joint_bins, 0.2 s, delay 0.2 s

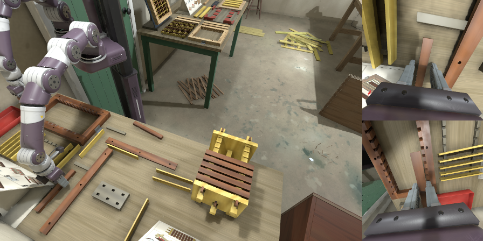R joints -39 38 33 75 0 33 104, 403 91 165, 0 0 -100, 90 43 0, 20. L joints 39 89 -1 50 0 42 -15, 470 524 26, 0 0 -100, -41 91 0, 40. Torso joints 830. Base. Camera 305 1130 845, -45 -49 -75, -75 66 2

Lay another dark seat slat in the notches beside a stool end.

128 128 128 128 128 128 128 0 128 128 128 128 128 128 128 1 128 128 128 128
